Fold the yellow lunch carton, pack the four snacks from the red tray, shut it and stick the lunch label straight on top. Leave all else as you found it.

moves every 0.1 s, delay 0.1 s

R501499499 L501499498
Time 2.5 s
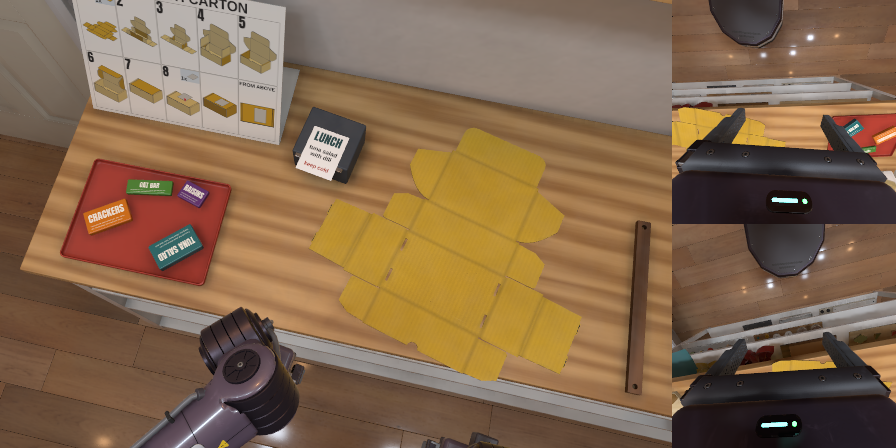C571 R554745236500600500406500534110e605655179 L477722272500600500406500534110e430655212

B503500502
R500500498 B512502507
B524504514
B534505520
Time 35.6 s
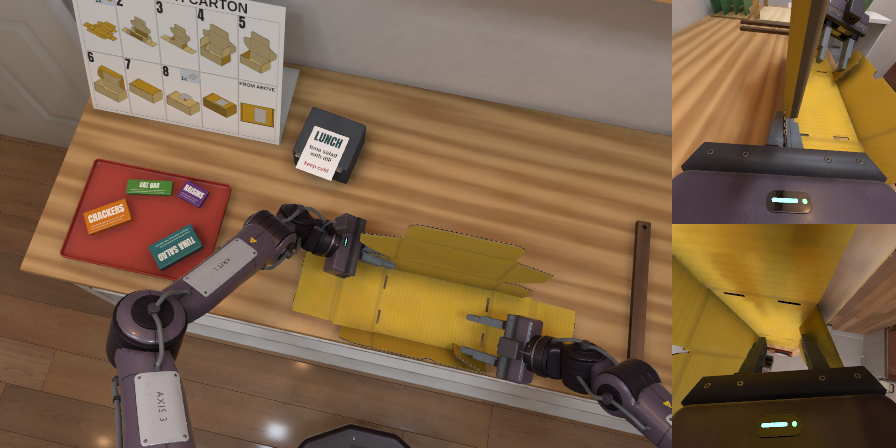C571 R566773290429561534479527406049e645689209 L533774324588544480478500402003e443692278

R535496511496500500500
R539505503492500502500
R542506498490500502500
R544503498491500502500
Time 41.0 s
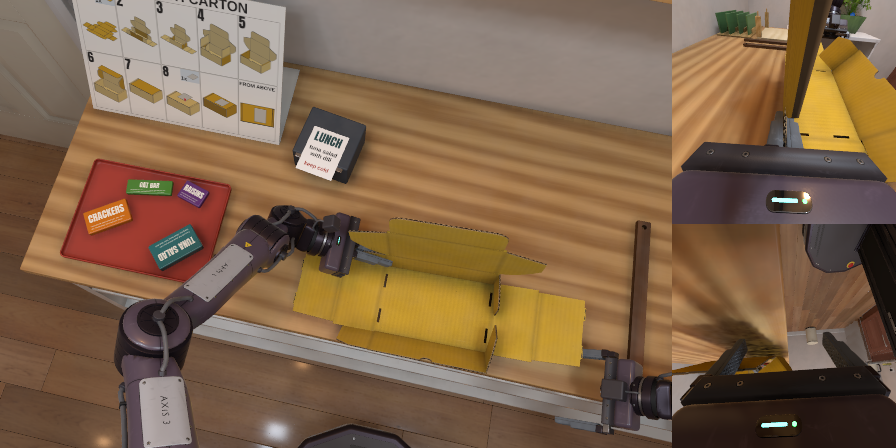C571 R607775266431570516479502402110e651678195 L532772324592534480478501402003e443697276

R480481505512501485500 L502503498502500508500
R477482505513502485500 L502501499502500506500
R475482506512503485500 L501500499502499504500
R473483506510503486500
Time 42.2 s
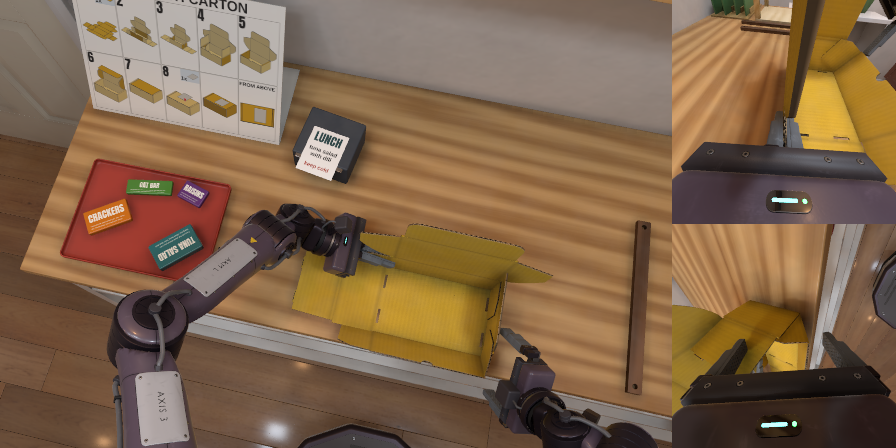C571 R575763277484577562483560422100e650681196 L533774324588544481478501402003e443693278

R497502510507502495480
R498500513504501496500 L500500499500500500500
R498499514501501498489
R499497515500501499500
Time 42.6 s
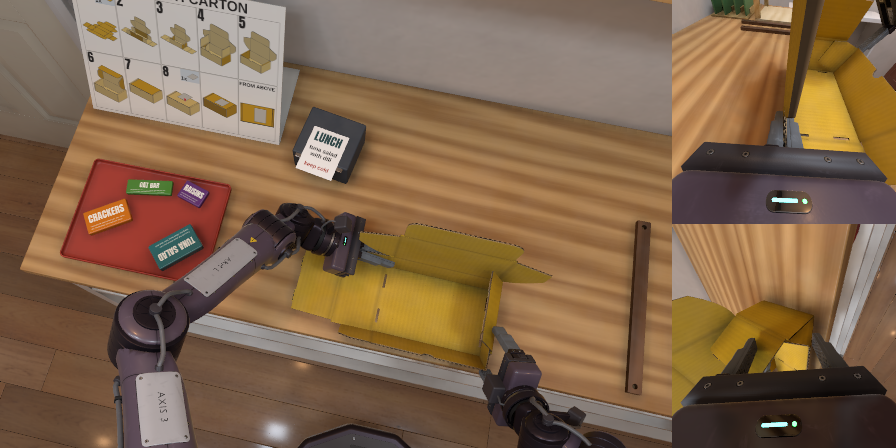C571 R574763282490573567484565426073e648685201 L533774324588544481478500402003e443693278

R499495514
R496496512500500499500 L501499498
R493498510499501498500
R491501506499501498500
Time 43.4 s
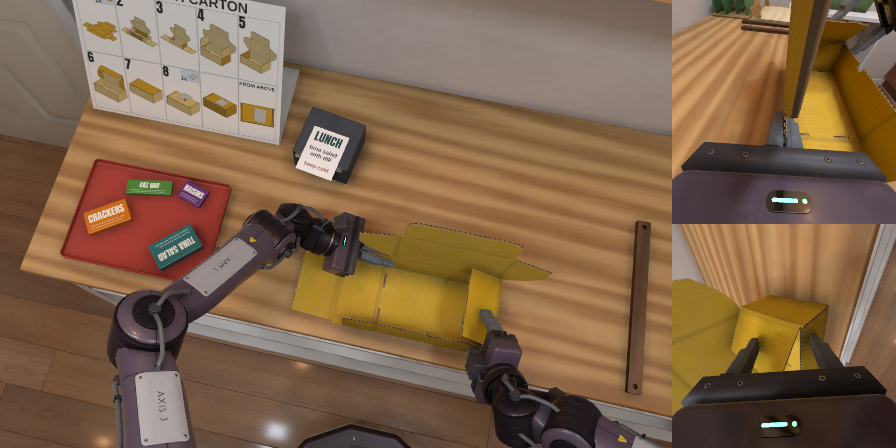C571 R569763289498575567484565426073e644690211 L533774324588544481479500402003e443693278

R491508501499502497522
R493509498496498495500
R497509496492494492519
R501508493487488490500e487510514
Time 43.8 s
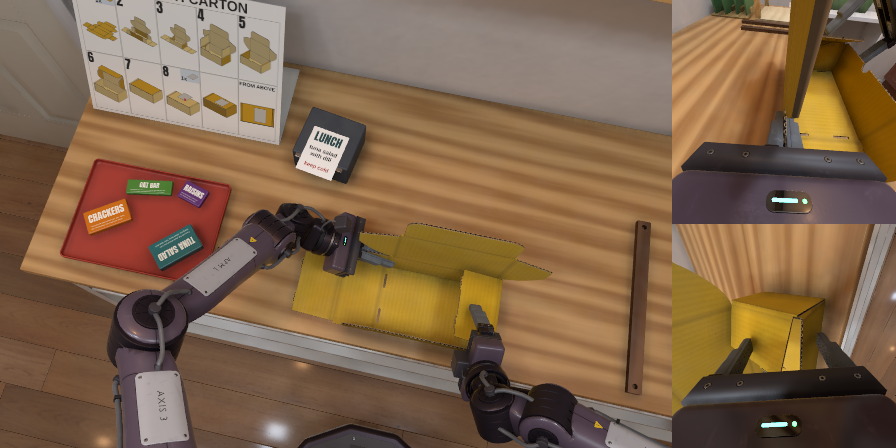C571 R565767289503578562491562422097e638696218 L533774324588544481478500402003e443693278

R505507490484483488500e487504518
R509504491485480486500
R511503494488477486500
R512501498491476486500
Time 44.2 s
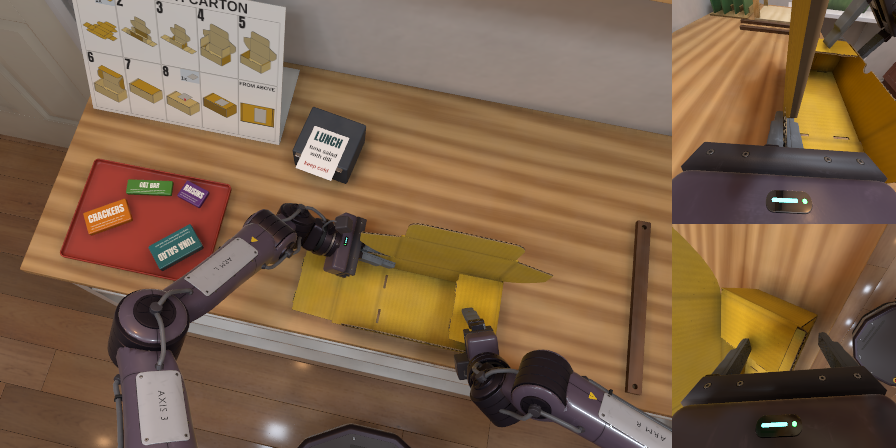C571 R568768287504589546526544414098e635696224 L533774324588544480478500402003e443693278

R513500501492476486505
R513500505494476486500
R513501509496475486494
R513501512497475486500
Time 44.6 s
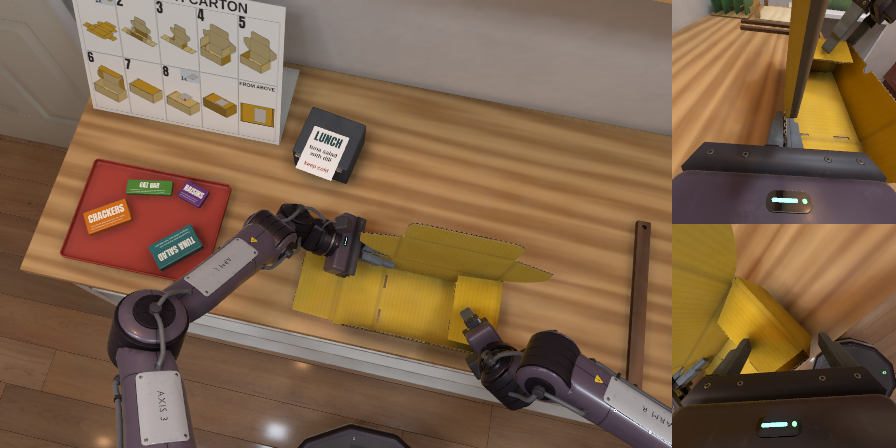C571 R574769289506591540565527429103e635692227 L533774324588544481479500402003e443693278

R511500514498476486475
R510501516500476486500
R509502518502476487460
R507504519503479488470
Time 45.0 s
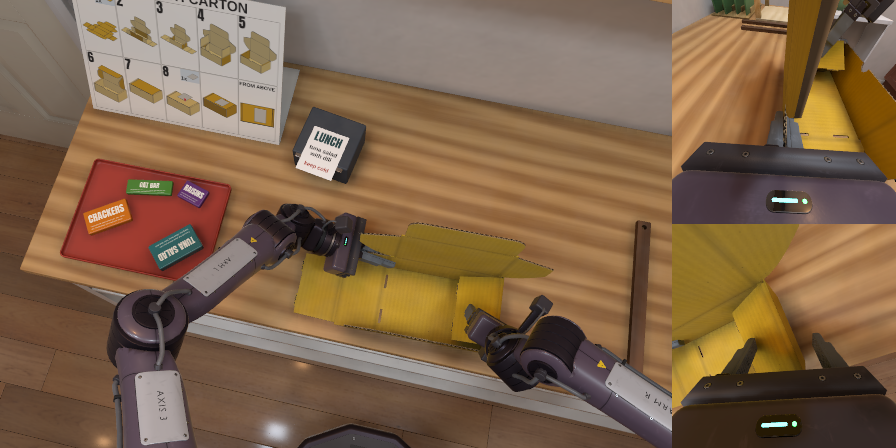C571 R577769295509590542588512455073e635689229 L533774324588544481479500402003e443693278

R506508518503482490500
R504512516503488493500
R503513512503493495460e496499506
R502508506502497497460e497499505
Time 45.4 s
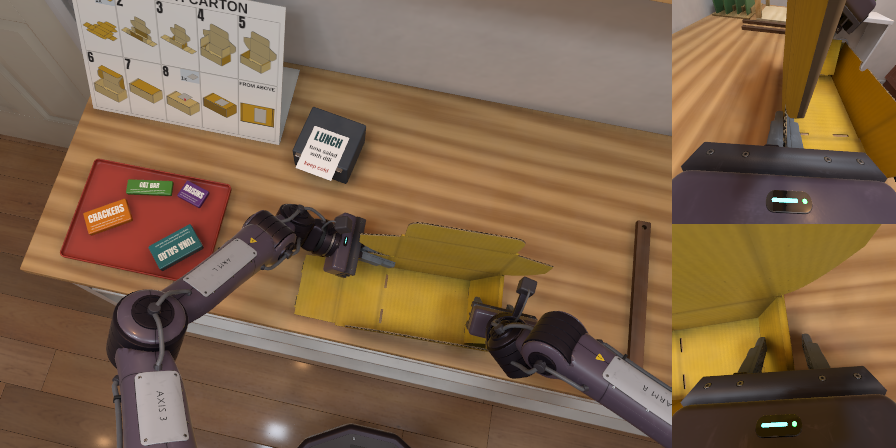C571 R579774304510587548598500478036e634688231 L533774324588544481479500402003e443693278

R501502502501499499472
hold
hold
hold
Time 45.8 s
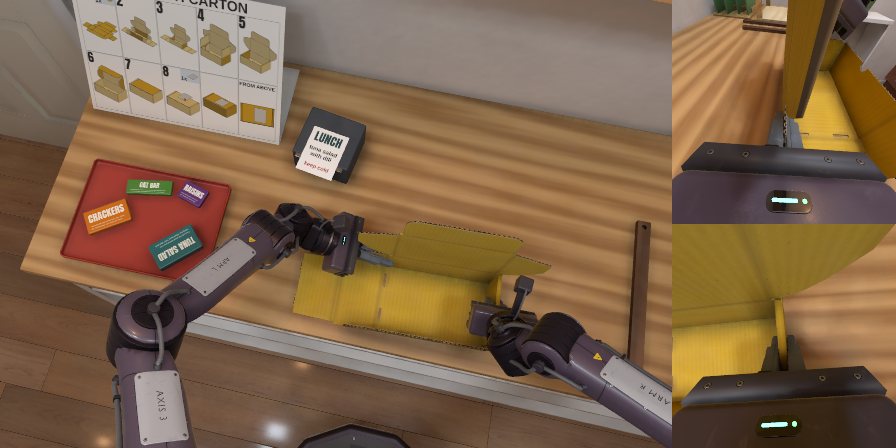C571 R580775304510586549598500480009e634687231 L533774325588544482479500402003e443693278

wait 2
R499505499
R499511499
R498516499
R498519499499502500500
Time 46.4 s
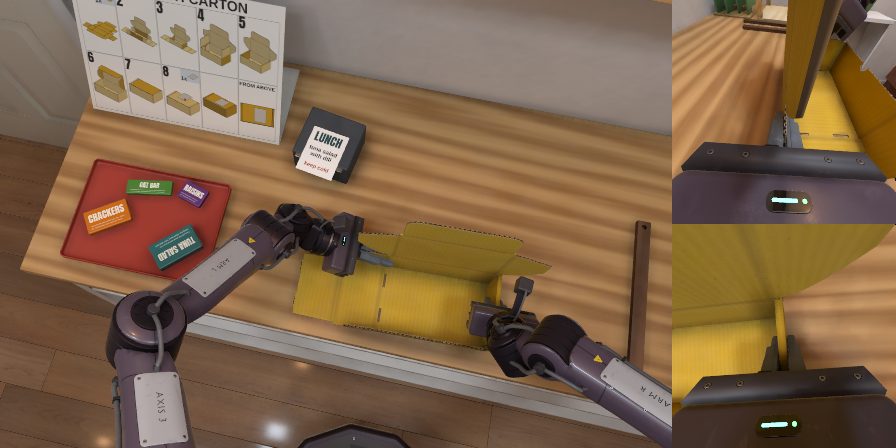C571 R580777305510586550598500480009e634688231 L533774325588544482480500402003e443693278

R498519499
R498520499
R498520499
R498519499501502499507
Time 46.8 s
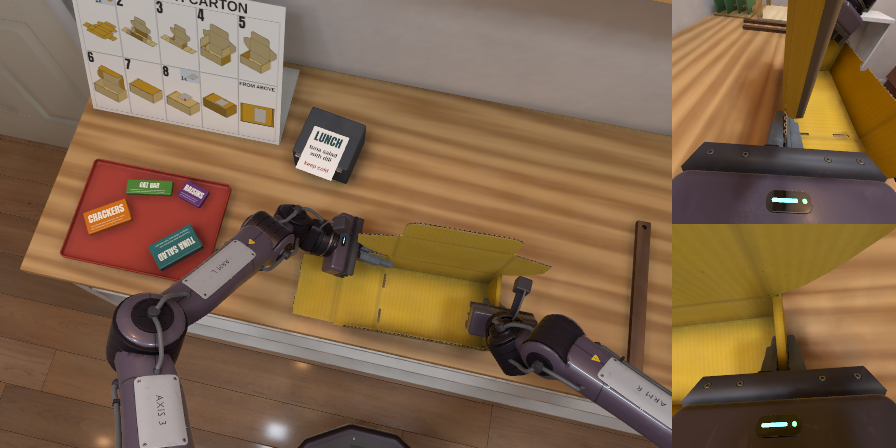C571 R580778304509587548598501480010e633689231 L532774324588545482480501402003e443693278

hold
R499517500
hold
hold
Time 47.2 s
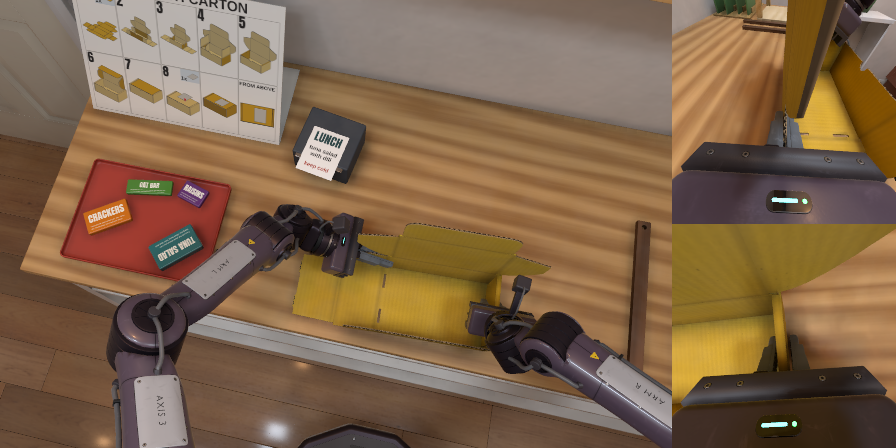C571 R580779304509589545598501480017e633689232 L532774324588544482480501402003e443693278

hold
R499514502
R499516502
R499518502
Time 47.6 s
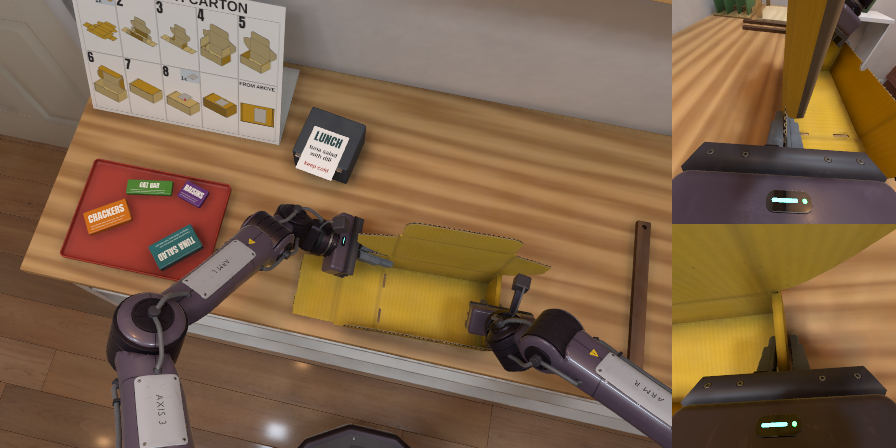C571 R580779304508589544598501480017e633689232 L532774324588544482480501402003e443693278

hold
R500516502
R500509502
R500501502
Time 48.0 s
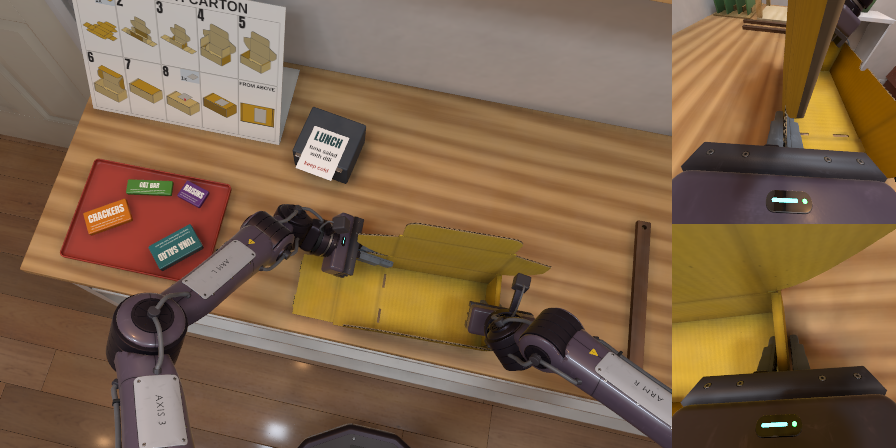C571 R580779304509590543598500480017e632689232 L532774325588544482479501402003e443693278

R499494502
R499488502
R498489500
hold
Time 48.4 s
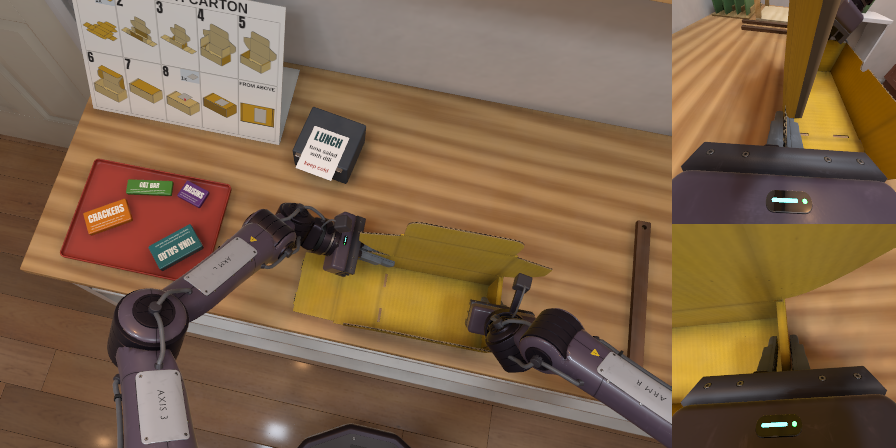C571 R580776305510587548598500479017e633689231 L533774325588544481478500402003e443693278

hold
R500499499501500500490 L500499498501500500540
L500500499500500500540
L500500499500500500540
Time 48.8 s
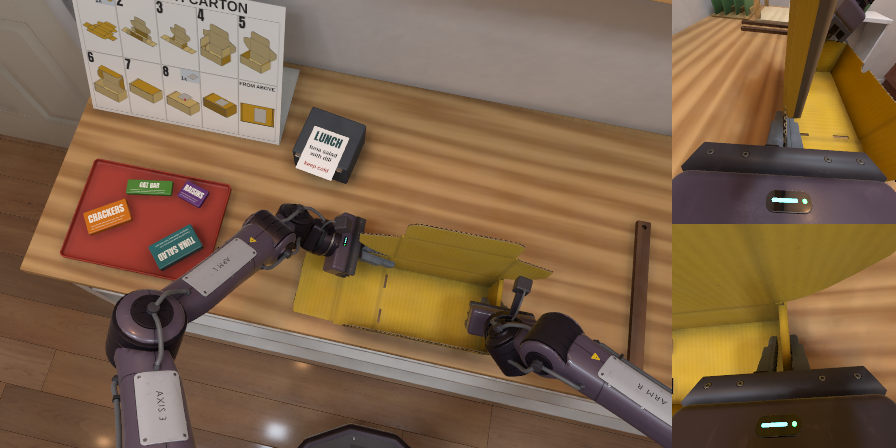C571 R579776304510587549598500479017e634688231 L533774324588544481478500402003e443693278

L500500499500500500540
L500499499501500500540
L500499498501500500540
L499499499500500500534
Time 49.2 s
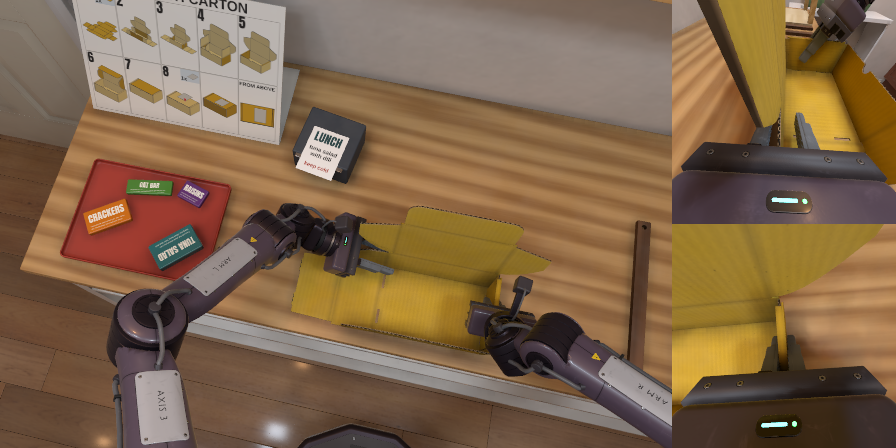C571 R580776304510587549598500479009e634688231 L533774324588544481478501402043e443692278

R500500499500500500497
hold
hold
hold
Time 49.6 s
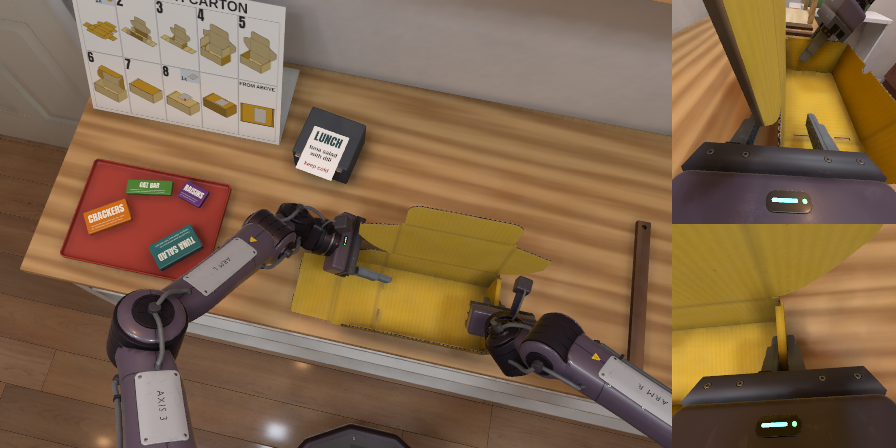C571 R580776304510587549598501479009e634688231 L533774324588544481478500402065e443692278

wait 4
L487500496500500497500
L474501493499499494500
L467501494498499493500
L469500493498499494500
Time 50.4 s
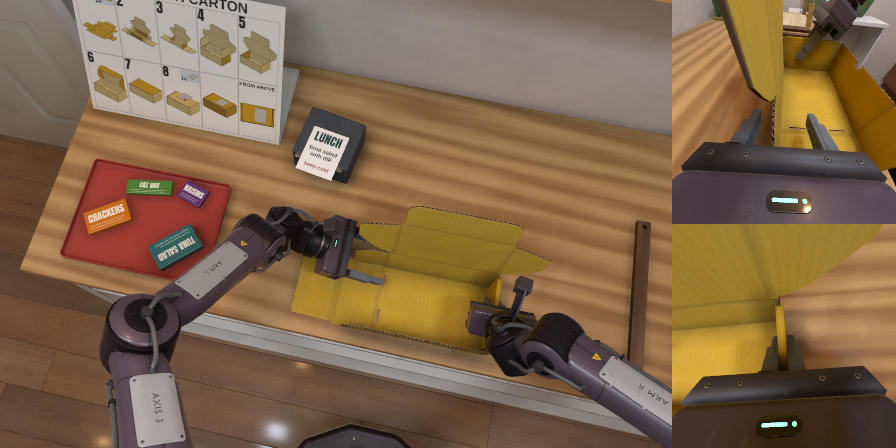C571 R580776304510587549598500479009e634688231 L526774323590539481479500402065e437694275

L479498486499499496500
L491497476
L501496471
L509496470
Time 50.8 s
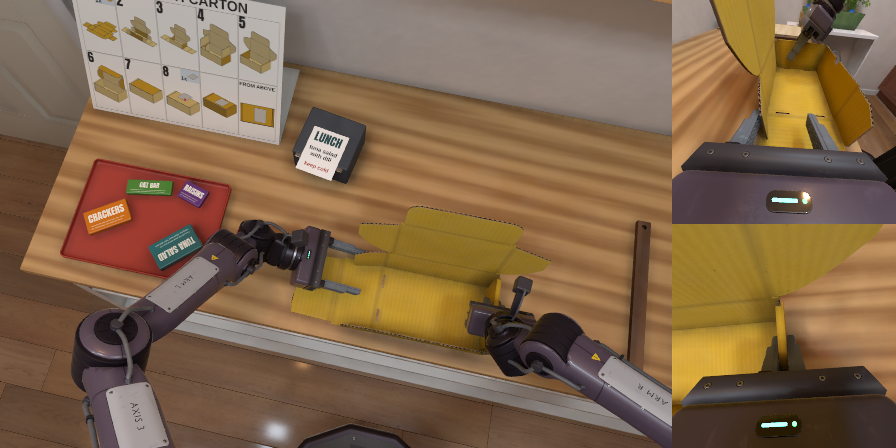C571 R579776304510587549598500479009e634688231 L518774316592534482481500402065e428693270

L518497474e496503496
L524498481e503507499
L528499490
L530499498
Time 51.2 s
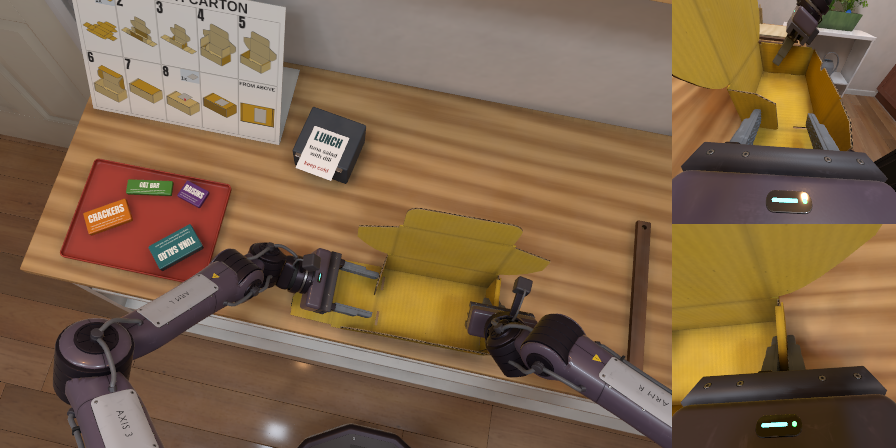C571 R579776304510587549598501480009e634688231 L525773307592534482480500402065e427694268

L529500507
L524500514
L514499510
L501499504
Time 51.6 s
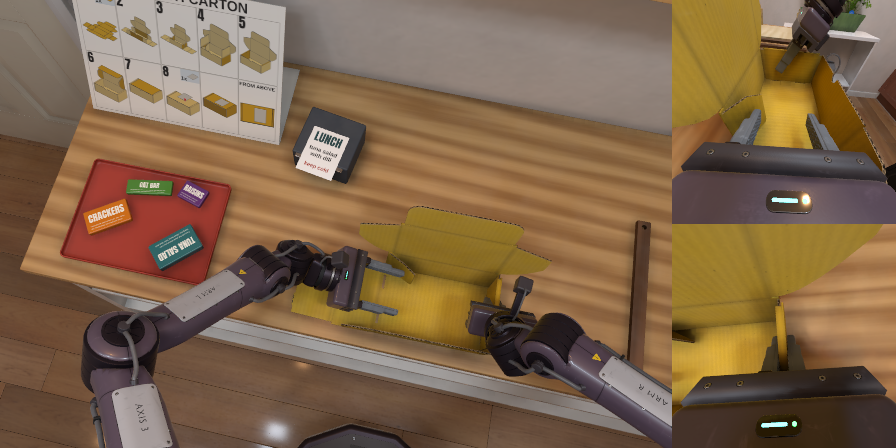C571 R580776304510587549598500478009e634688231 L538773310592534481480500402065e436697272

L479500502
L459500504
L451500503
L451501499
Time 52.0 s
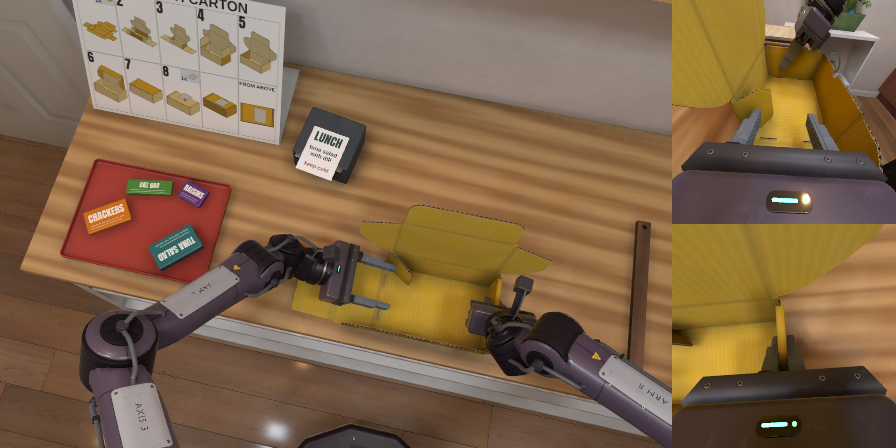C571 R580776304511587549598500478009e634688231 L529773312592534481480500402065e432695271

L453501495
L457500489
L472500475
L489500464
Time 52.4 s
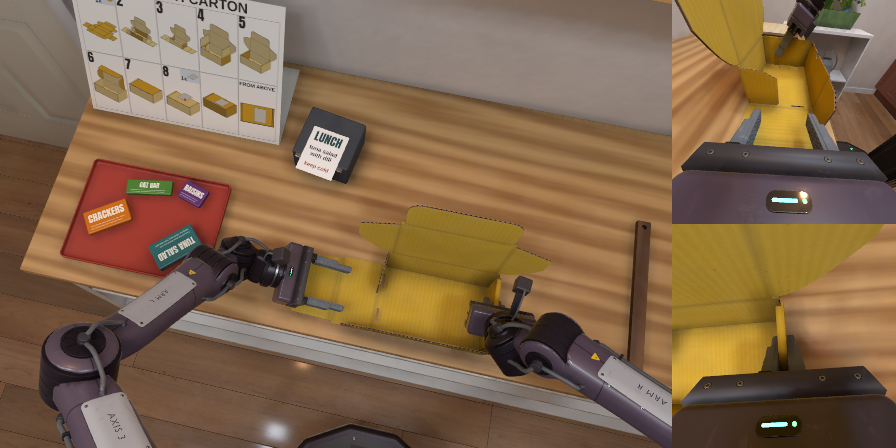C571 R579776304510587549598500479009e634688231 L507774309592534482480500402065e419690264

L513501471
L531500487
L529497507
L517496521
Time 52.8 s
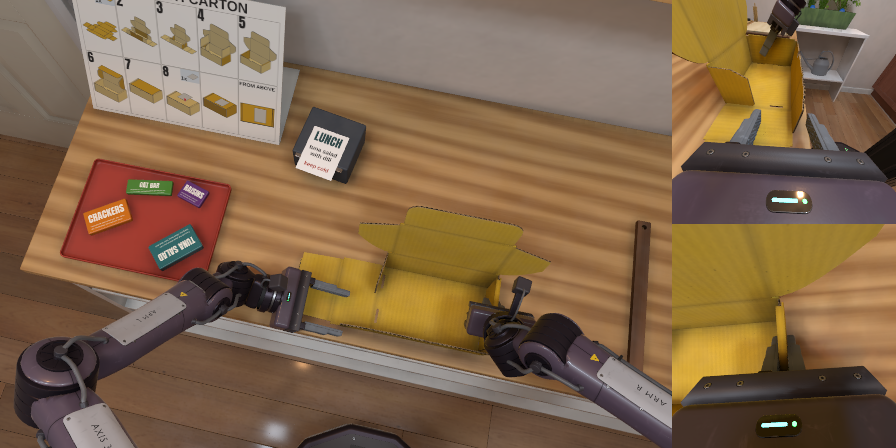C571 R579776304510587549598500479009e634689231 L513774299592534481480500402065e419691264

L516496524
L521497520
L526497512
L529496505
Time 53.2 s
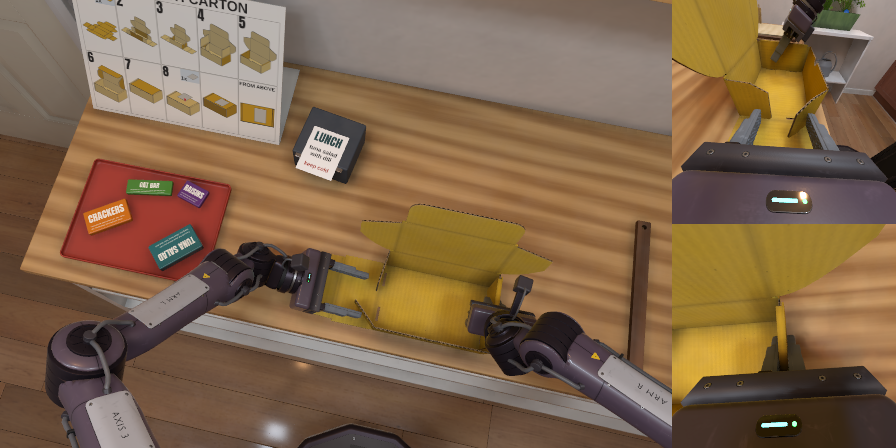C571 R580776305511587549598500478009e634689231 L521773309592534481480500402065e427694269

L529497496
L527498488
L522500479
L516502475
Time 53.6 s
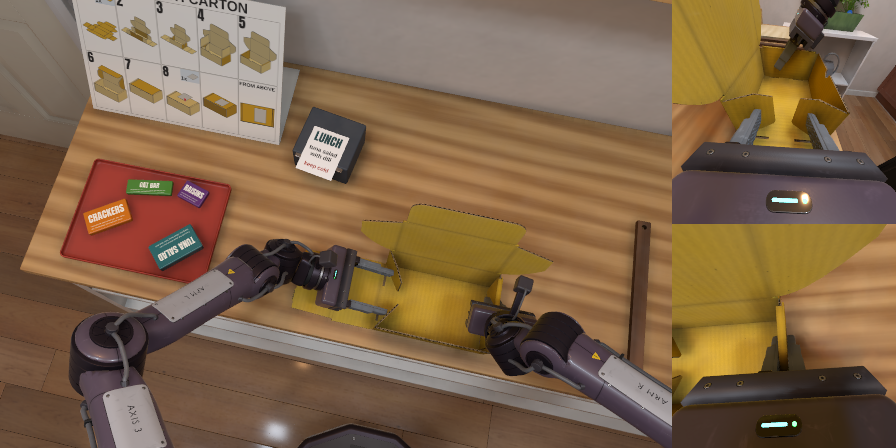C571 R580776304511587549598500478009e634688231 L532772308592534481480500402065e431695271

L508502483
L501497494
L492479505
L483462512500500501500
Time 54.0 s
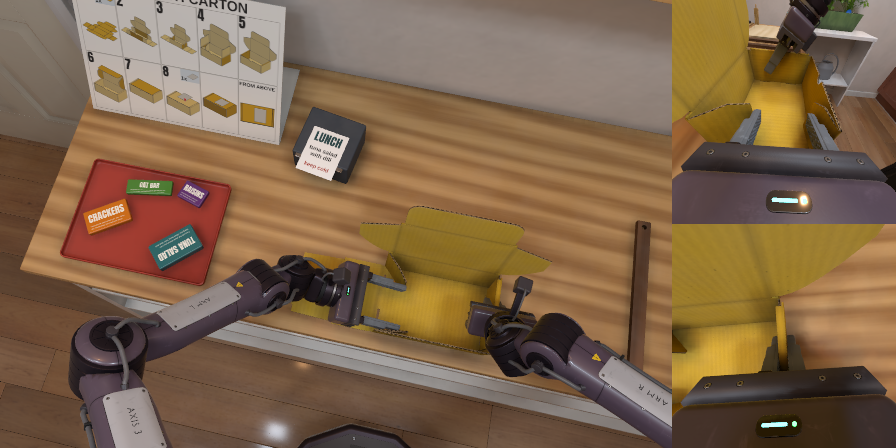C571 R580776304510587549598500479009e634688231 L536772302592534481480500402065e428694269

L470465516501500503500
L459479517501501505500
L452493516501501505500
L448502514501500504500
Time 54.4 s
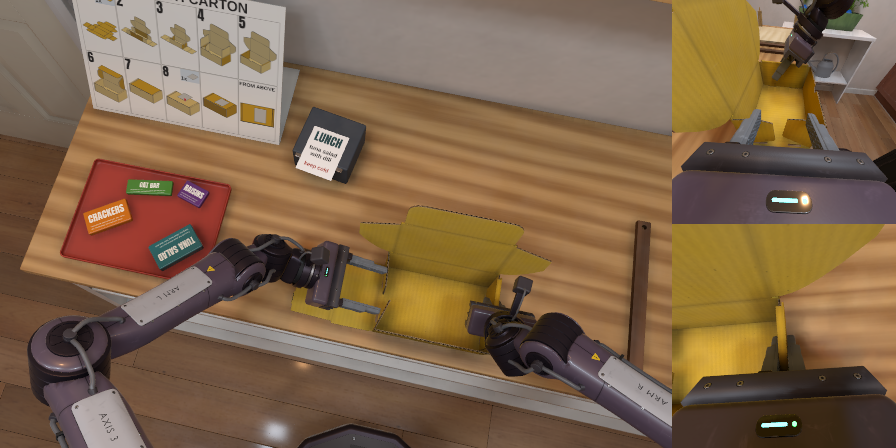C571 R579776304510587549598500479009e634688231 L521759309590540482480500402065e419683267

L447507511501500504500
R500500499501500502500 L447509510501500504500
R502499499501500504500 L448513509500500503500
R503499498501500506500 L451518510500500503500
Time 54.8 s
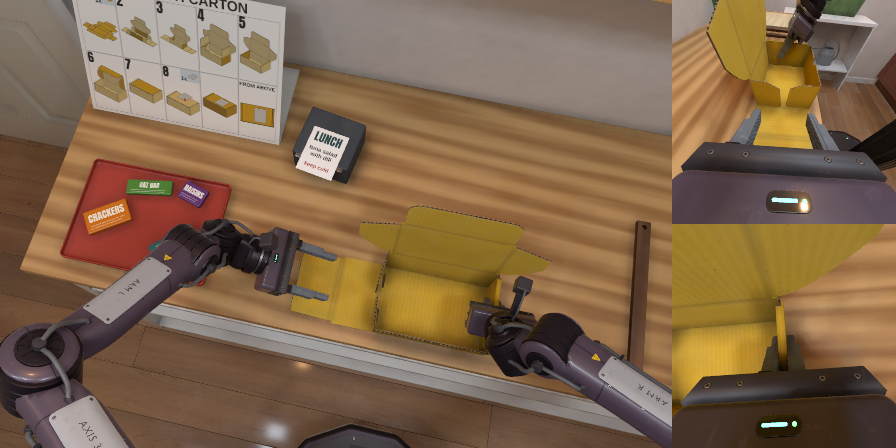C571 R579776304509587549598502479009e635688230 L497763315588545483480500402065e415680264

R503500498502500507500 L458529509501501503500
R503500499502500507500 L468536506501501503500
L483524502
R501500499
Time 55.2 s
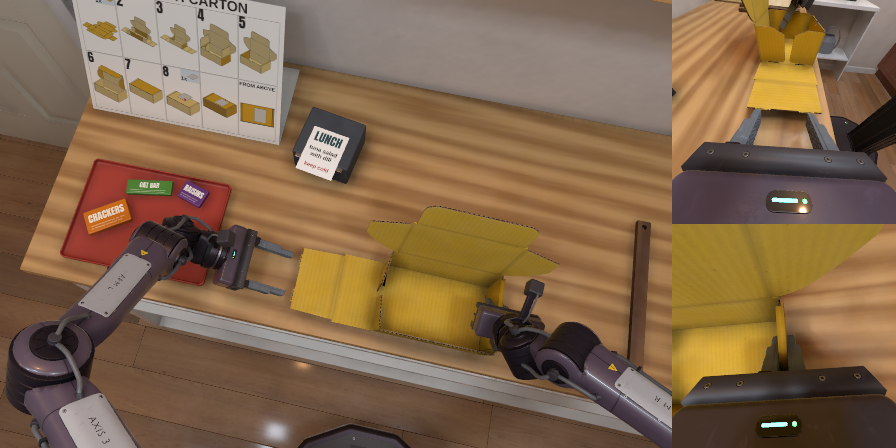C571 R581776304501586551597511479009e638687225 L480776318586548482479500402065e419685267

L500500499
hold
L503499499
L515501497
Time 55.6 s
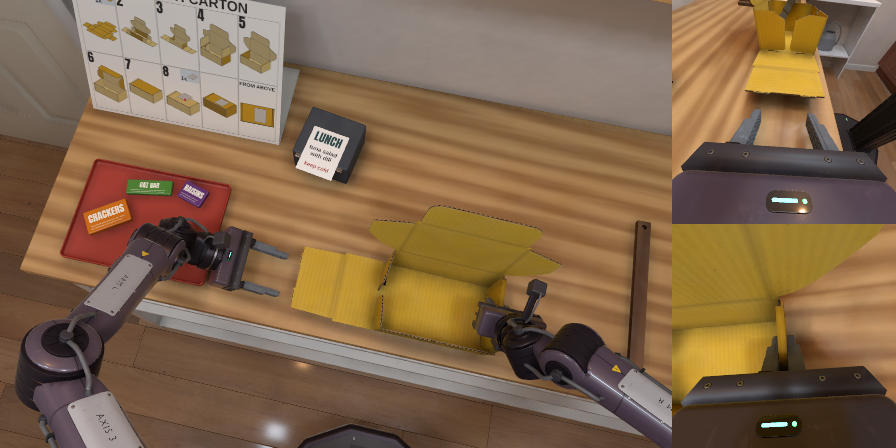C571 R580776304501586551597511479009e638687225 L480777318586549482480500402065e419685267

R500500499500500501500 L527503494
L531503492
L528501493499499502500
R500500498500500499500 L518490496498497509500
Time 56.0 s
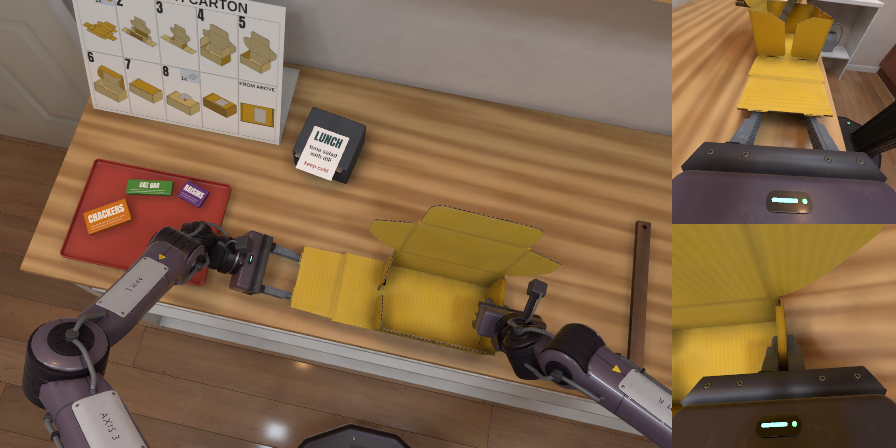C571 R580776304500586551597512479009e638687225 L492778316585549482480499402065e421686267

R499500499499500496500 L509478498496495516500
R498500499499500494500 L507473499493491517500
R498501500499500493500 L510475498490487516500
R499501500499500494500 L514475499490486514500
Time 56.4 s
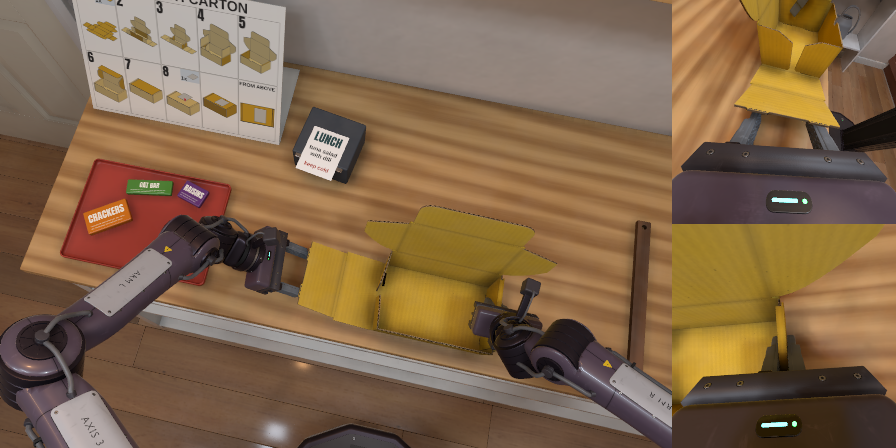C571 R580776304506586550598505479009e636688228 L495770316575565486492488401065e417678267

R499500500499500496500 L518475500492486513500
L520476499494485514500
R500501499500499499500 L522477499496485513500
L525480497497485512500
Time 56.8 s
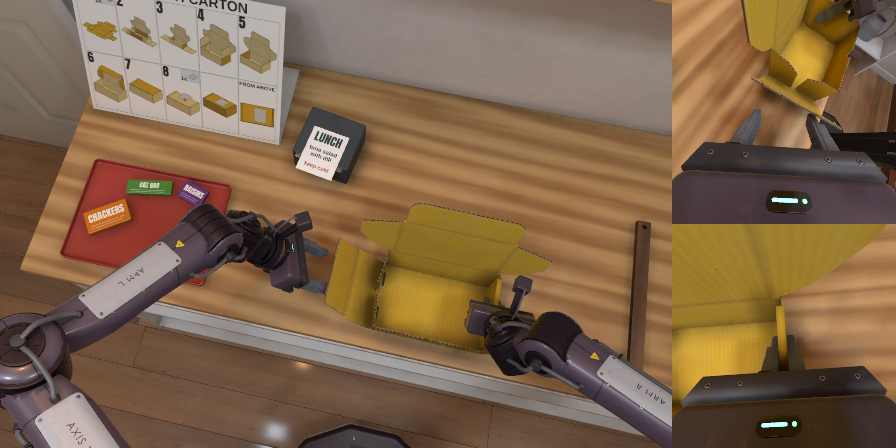C571 R579776304511587549598500478009e634689231 L504758316560580495521478405065e416671267

L526483495497483512500
L527487495498480511500
L526490494498479509500
L524492494498482506500
